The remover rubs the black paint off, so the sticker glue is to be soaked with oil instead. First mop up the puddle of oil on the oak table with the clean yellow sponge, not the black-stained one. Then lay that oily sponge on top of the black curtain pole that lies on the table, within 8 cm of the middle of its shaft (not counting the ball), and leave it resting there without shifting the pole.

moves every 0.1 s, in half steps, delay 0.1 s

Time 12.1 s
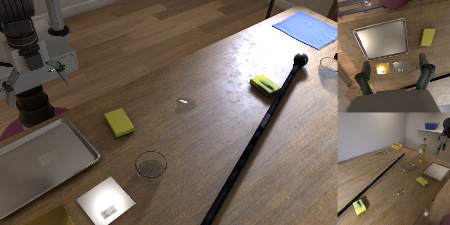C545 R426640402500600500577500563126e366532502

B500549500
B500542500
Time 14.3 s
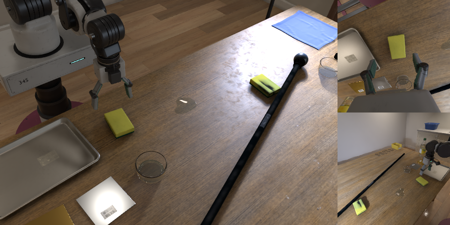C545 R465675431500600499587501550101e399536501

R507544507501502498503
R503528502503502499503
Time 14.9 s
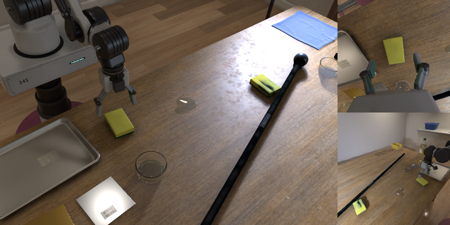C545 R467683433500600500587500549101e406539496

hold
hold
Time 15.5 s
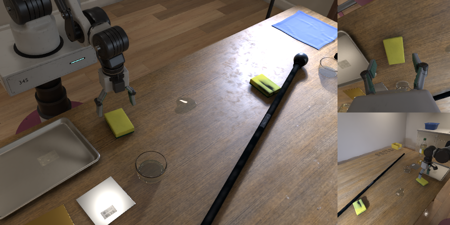C545 R467683433500600500587500549100e406539496

R507566500
R507578500500498500489
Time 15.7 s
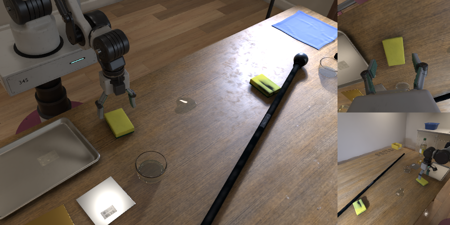C545 R467687432500600500587500549095e407540494

R504574500
R503562499
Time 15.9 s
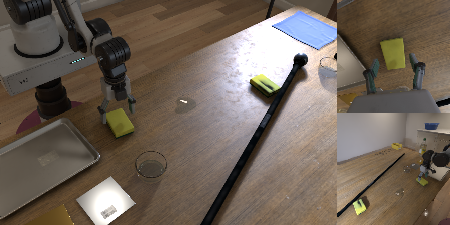C545 R468693432500600500587500549088e411542490

R502540501
hold
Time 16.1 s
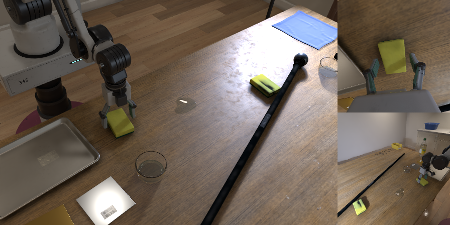C545 R468698433500600500587500550088e415545486

hold
R500502500500500500467
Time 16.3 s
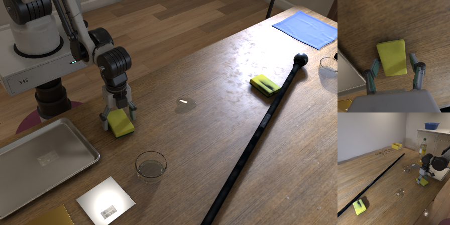C545 R468700433500600500587500550088e417546485

R500500500
hold
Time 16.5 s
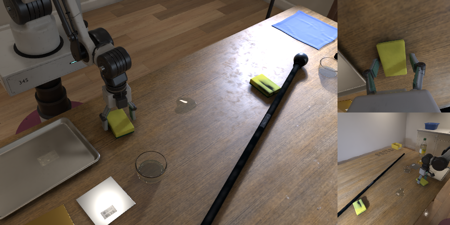C545 R468700433500600500587500550085e417546485

hold
hold
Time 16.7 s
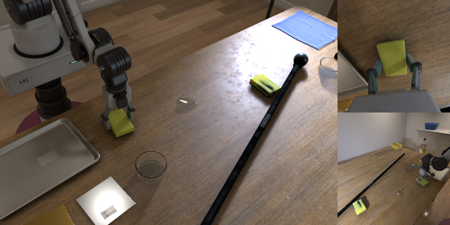C545 R468700433500600500587500550062e417546485

hold
hold
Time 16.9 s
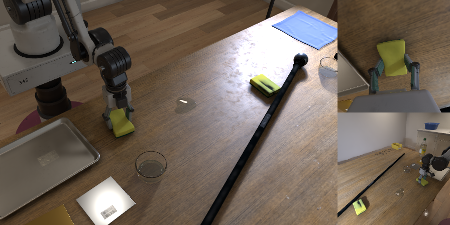C545 R468700433500600500587500550056e417546485

hold
R502482501
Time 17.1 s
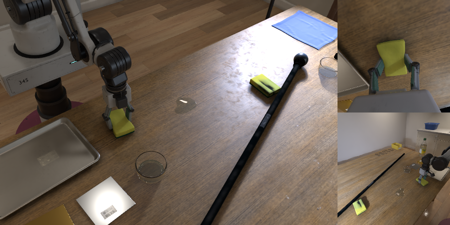C545 R468700433500600500587500550055e417546485

R510462504
R523438512
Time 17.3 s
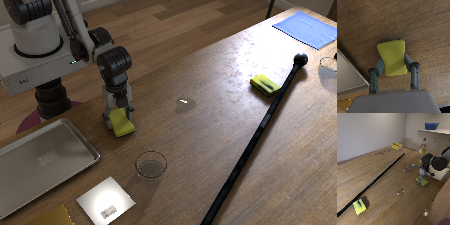C545 R468699433500600500587500550055e417546485

R543424522500498500500
R571432533
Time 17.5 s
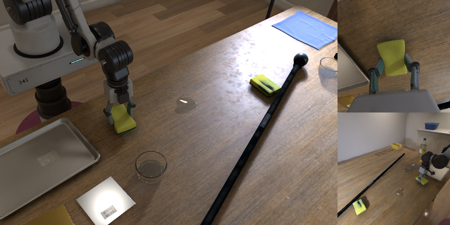C545 R470693434500600500587500550055e414544488

R594448546
R615470554500498500500
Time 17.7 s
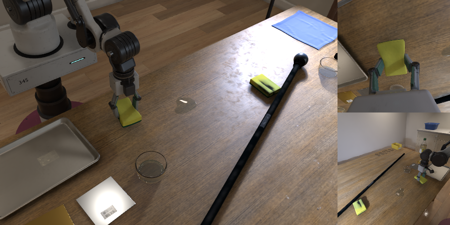C545 R476688436500600500586500550055e412542492

R623488559
R627502562501496498500
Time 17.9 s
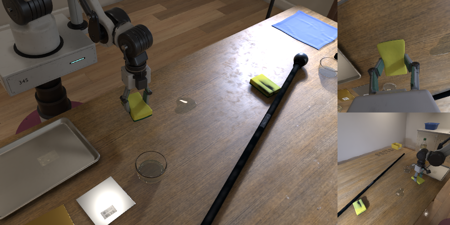C545 R485685441499600500586501551055e414542495

R625512560
R609526553
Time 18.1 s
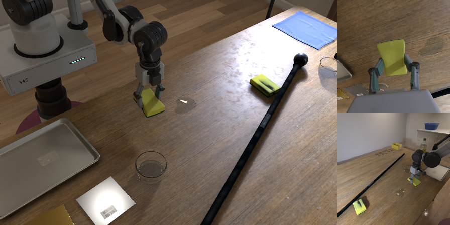C545 R495685445499600500586501551055e419543496

R591536543
R563538531
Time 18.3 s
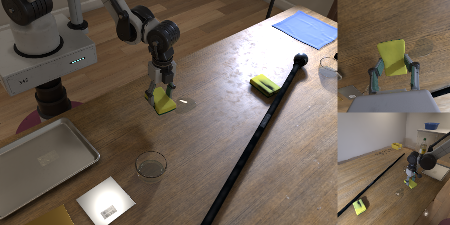C545 R504688450499600500585500552055e424546496

R542532520
R525524513
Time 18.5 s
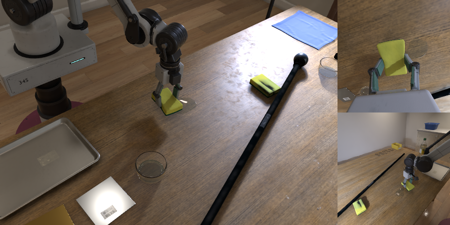C545 R509691452500600500585500552055e429548496

R515516507
R508510505
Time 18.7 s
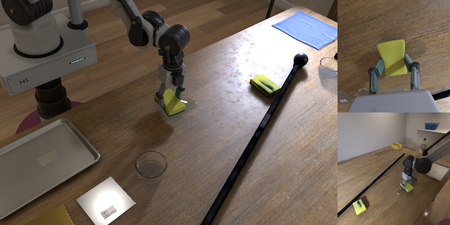C545 R511693453500600500585500552055e432550495

R505506503
hold
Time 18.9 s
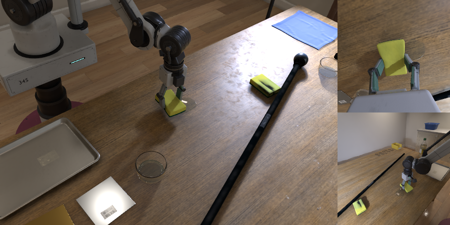C545 R512693453500600500586500552055e433550495

hold
hold
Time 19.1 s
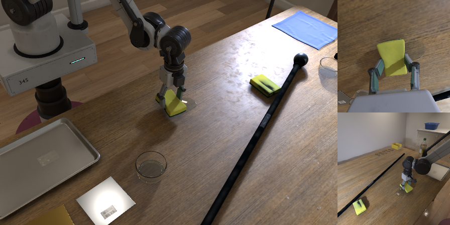C545 R512694453500600500585500552055e433551495

R500514500
R500530500
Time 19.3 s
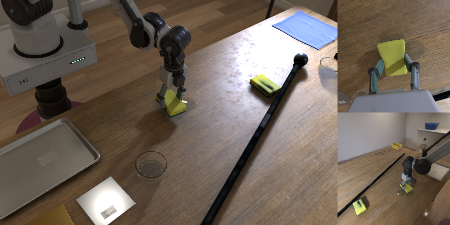C545 R512694454500600500585500552055e433551495

R506540502
R510538506
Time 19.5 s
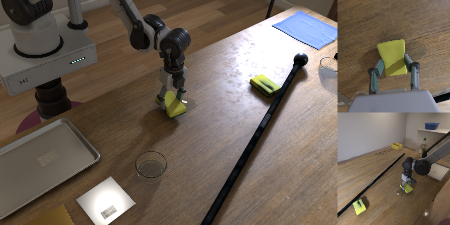C545 R512696453500600500585500552055e434551494

R520526513
R527514517
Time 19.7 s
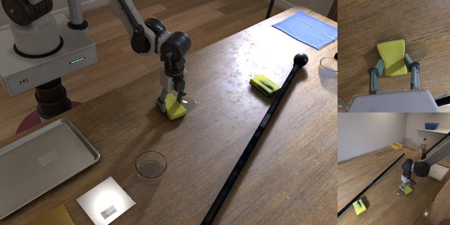C545 R513699454500600500585500552055e437553493

R532506520
R535504520
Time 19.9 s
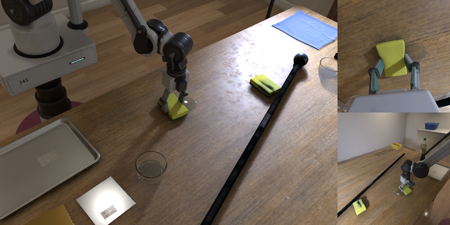C545 R515700455500600500585500552055e438554493

R535502520
R534502521
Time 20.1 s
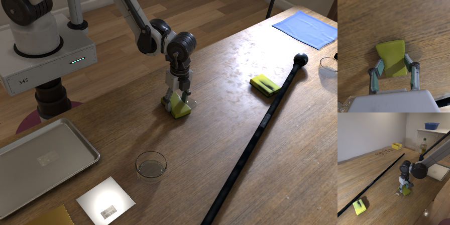C545 R518700457500600500586500552055e440555494

R535502523
R535502523
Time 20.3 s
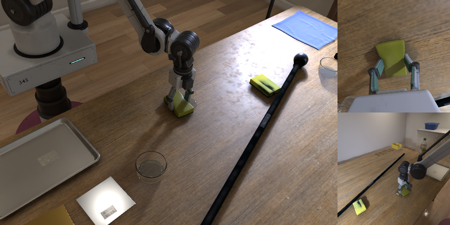C545 R521700459500600500585500552055e441556495

R535502523
R535502523
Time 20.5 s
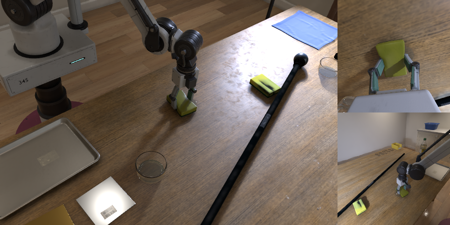C545 R523700460500600500585500552055e442557495

R534500521
R535500520
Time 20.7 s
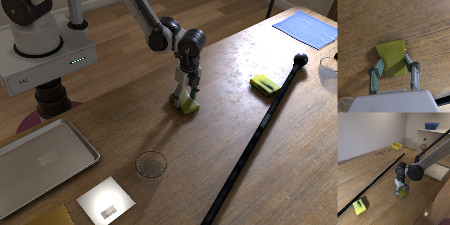C545 R526700462500600500585500552055e444557496

R535500520
R535502523
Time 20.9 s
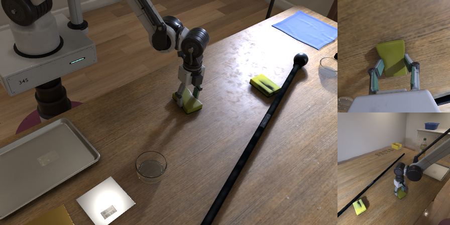C545 R529700464500600500585500552055e445558497

R535502523
R534502521
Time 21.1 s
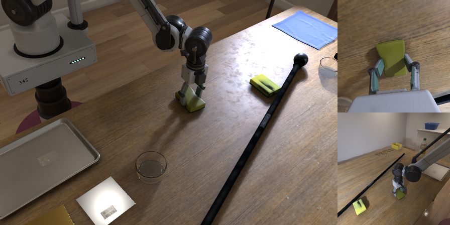C545 R532700465500600500585500552055e446559498

R532502520
R530502519
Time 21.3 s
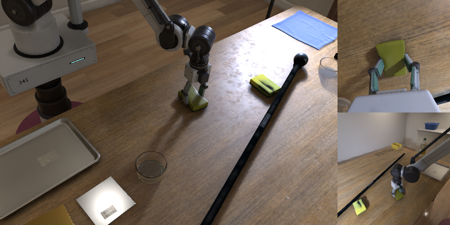C545 R534700467500600500585500552055e448560498

R522502514
hold
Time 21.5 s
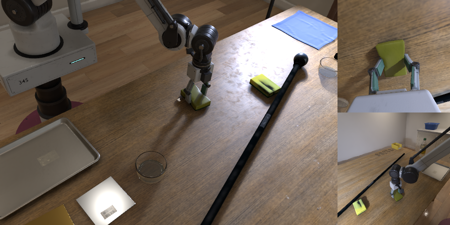C545 R537700469500600500585500552055e449560499

hold
hold
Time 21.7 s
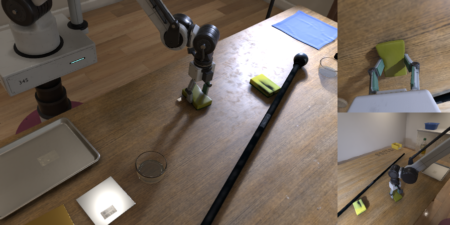C545 R538700469500600500585500552055e449561499

hold
R503484492
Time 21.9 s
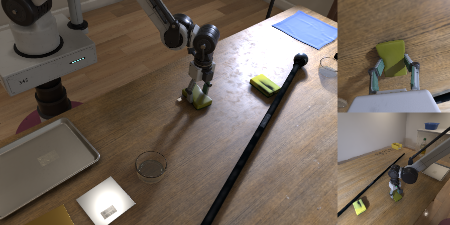C545 R538700469500600500585500552055e449561499

R506466483
R511442467
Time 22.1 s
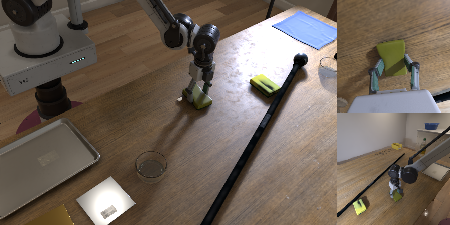C545 R538699469500600500585500552055e449561499

R516424453500498500500
R524418432500494500500
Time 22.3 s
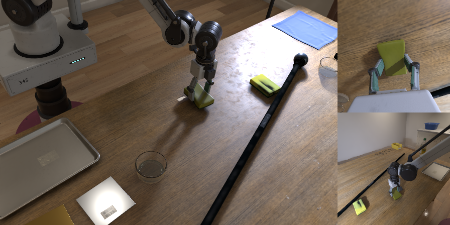C545 R539695466500600500585500552055e448560499

R532424416500490500500
R539444397498484499500
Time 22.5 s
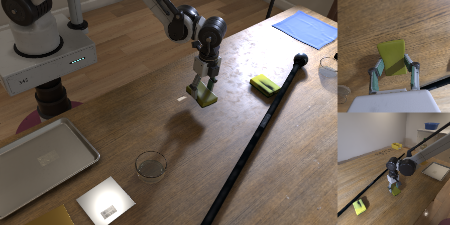C545 R541688461500600501585500553055e445558498

R543466383498480499500
R545484372498476499500
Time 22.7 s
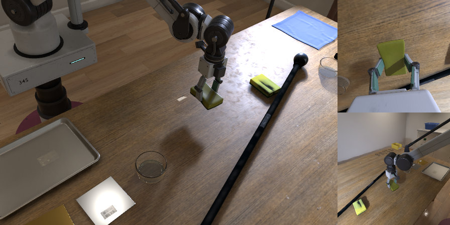C545 R544683452500600500582500557055e445559496

R549494367500474500500
R548498365500472500500
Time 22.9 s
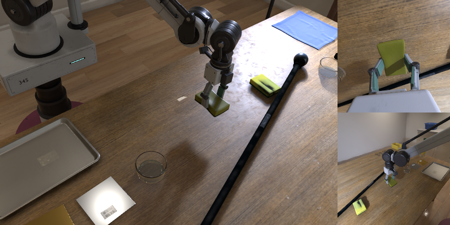C545 R548682442500600500578500563055e447562491

R550500366498472499500
R548500365498472499500
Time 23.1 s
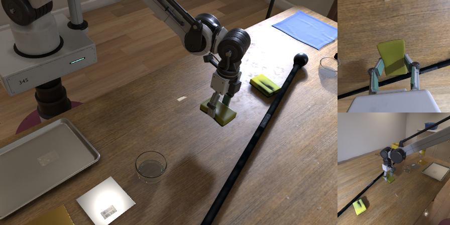C545 R552682431499600501573500568055e450567486

R548500365498472499500
R550502366498472499500
